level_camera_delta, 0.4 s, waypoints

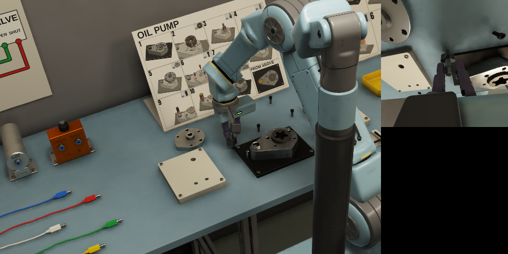R -8 913 1127, 0 100 0, 91 0 41, 20. Camera 972, -7 61 79, 99 12 0

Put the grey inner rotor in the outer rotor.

R501503500500500500500
